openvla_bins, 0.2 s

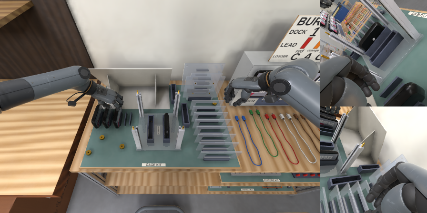R 291 -22 595, 0 62 78, -64 -60 48, 13, tips 17 32 124, 25 61 125, 6 61 125, -14 62 121. L -237 2 735, 0 45 89, -100 -7 3, 33, tips 17 -22 123, 26 -72 125, 6 -72 125, -15 -72 121. Base. Head -1 52. Camera 716, 0 -62 -78

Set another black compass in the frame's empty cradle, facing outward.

128 128 128 128 128 128 34 128 128 128 128 128 128 128 128 128 128 128 128 128 133 134 128 128 128 86 128 128 128 128 128 128 128 128 128 128 128 128 128 128 128 128 128
